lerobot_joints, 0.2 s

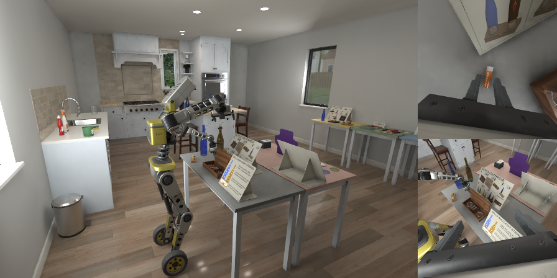R joints 58 125 -33 113 -24 71 -57, 304 -358 534, 53 59 -61, 81 -57 14, 110. L joints 56 37 -77 65 -107 56 -15, 547 237 27, 21 -18 -96, -67 -75 0, 28. Torso joints 449. Base. Camera -366 -1578 777, 40 88 -26, 91 -42 0
{"right_j1.pos": 57.9, "right_j2.pos": 124.6, "right_j3.pos": -33.2, "right_j4.pos": 113.0, "right_j5.pos": -23.7, "right_j6.pos": 70.9, "right_j7.pos": -57.0, "right_grip.pos": 100, "left_j1.pos": 55.8, "left_j2.pos": 37.5, "left_j3.pos": -77.2, "left_j4.pos": 65.4, "left_j5.pos": -106.9, "left_j6.pos": 55.7, "left_j7.pos": -15.2, "left_grip.pos": 26, "t1.pos": 449.0, "forward.pos": 0.0, "left.pos": 0.0, "turn_left.pos": 0.0}

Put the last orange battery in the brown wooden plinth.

{"right_j1.pos": 57.9, "right_j2.pos": 124.6, "right_j3.pos": -33.2, "right_j4.pos": 113.0, "right_j5.pos": -23.7, "right_j6.pos": 70.9, "right_j7.pos": -57.0, "right_grip.pos": 100, "left_j1.pos": 55.3, "left_j2.pos": 36.4, "left_j3.pos": -77.3, "left_j4.pos": 63.7, "left_j5.pos": -107.1, "left_j6.pos": 54.7, "left_j7.pos": -15.8, "left_grip.pos": 26, "t1.pos": 449.0, "forward.pos": 0.0, "left.pos": 0.0, "turn_left.pos": 0.0}
